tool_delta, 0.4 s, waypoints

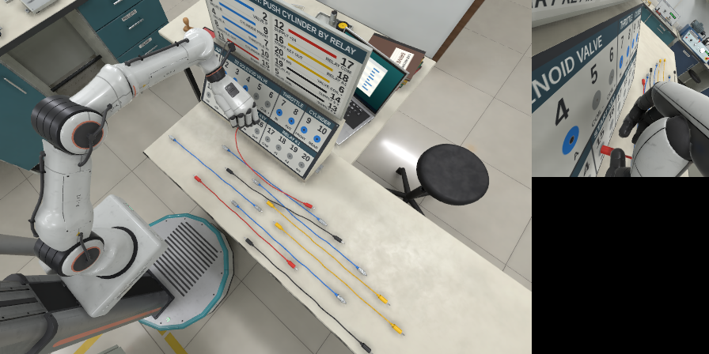R -122 786 535, -4 100 -5, 74 0 -67, 9, tips 24 45 155, 25 89 157, 9 62 105, -14 57 93, -30 55 84. Base. Camera 892, -4 93 36, 100 5 0

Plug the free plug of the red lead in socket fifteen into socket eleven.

R473541477499507514499t500499500i500500500m500500501r500500500l501501499 B500500500
